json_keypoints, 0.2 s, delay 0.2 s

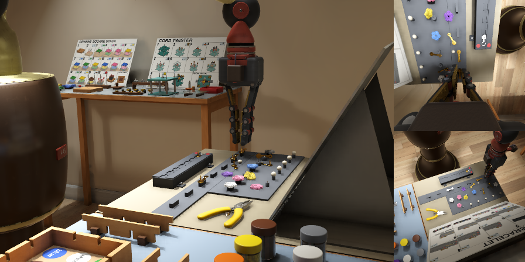R 639 -19 55, -1 -1 -100, -94 33 0, 10. Camera 636 -1063 287, -9 97 -21, 100 9 -2
{"arm": {"points": [639.7, -18.4, 174.6, 653.2, -24.1, 54.5, 625.0, -14.1, 54.6]}}

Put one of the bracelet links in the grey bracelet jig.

{"arm": {"points": [639.7, -19.0, 156.8, 653.0, -24.7, 36.8, 624.7, -14.7, 36.9]}}
